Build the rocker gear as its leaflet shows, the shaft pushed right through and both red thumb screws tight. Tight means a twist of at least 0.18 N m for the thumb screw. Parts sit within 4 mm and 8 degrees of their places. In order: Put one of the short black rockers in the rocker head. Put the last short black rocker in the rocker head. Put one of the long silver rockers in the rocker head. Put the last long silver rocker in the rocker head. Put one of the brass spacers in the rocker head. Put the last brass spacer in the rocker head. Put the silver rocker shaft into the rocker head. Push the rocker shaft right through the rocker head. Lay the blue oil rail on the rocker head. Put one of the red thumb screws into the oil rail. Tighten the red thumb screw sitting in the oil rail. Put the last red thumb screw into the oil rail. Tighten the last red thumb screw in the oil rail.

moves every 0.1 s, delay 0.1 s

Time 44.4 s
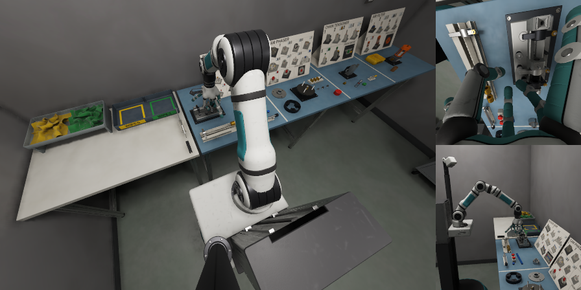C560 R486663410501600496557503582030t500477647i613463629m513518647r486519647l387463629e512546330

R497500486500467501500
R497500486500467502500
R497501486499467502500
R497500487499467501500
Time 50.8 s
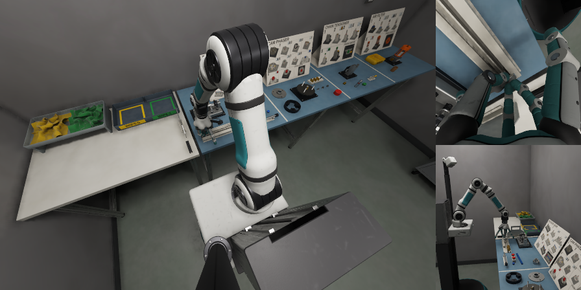C560 R478679373503600494408500461005t500490646i590470644m506509646r494509647l403469642e507540319

R500468534501500500500t500529477r514476479
R499474541
R499483547501500501500
R499490551502500501500
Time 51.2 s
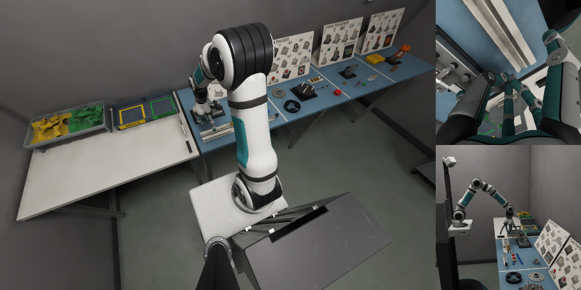C560 R477667389503600495408500461005t500490646i589471645m506509646r494509646l403469642e509540320

R500496551502500501500
R499499550502500501500
R500500541502500501500m488478483
R500499528502500501500
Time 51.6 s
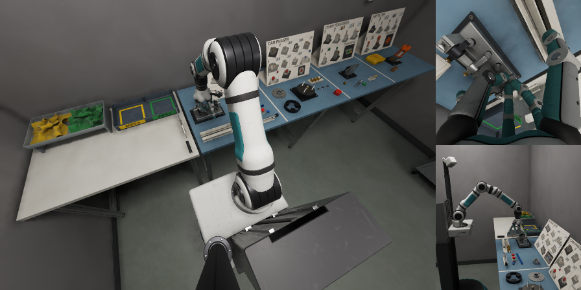C560 R476666411501600496408500461005t500490646i589471645m506509646r494509646l403469642e507548331

R500499515
R501499505
hold
R501499499501500500500r513475479
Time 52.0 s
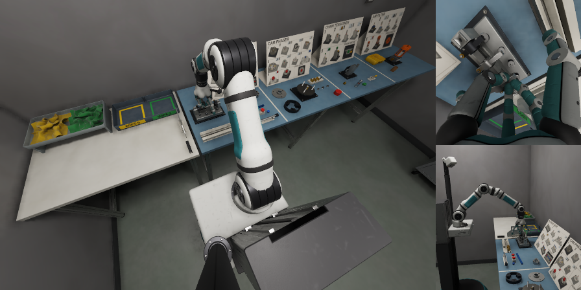C560 R476666417501600498408500461005t500490646i589471645m506509646r494509646l403469642e507553336

hold
hold
R501500499
R501503499501500500500
R501508499502501500500
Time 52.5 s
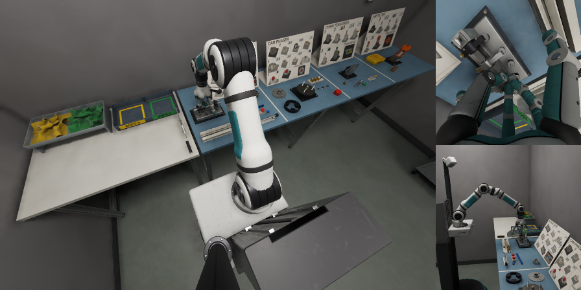C560 R476667417501600498408500461005t500490646i589471645m506509646r494509646l403469642e507552335

R501511499
R501512499
R502512500
R502511500
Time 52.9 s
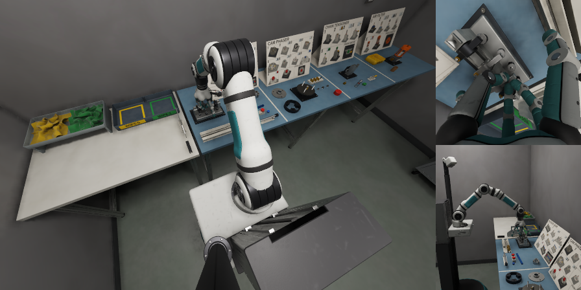C560 R476671417501600500407501462005t500490646i589471645m506509646r494509646l403469642e506554336

R502508500501500500500
R502505500
R503502500
hold
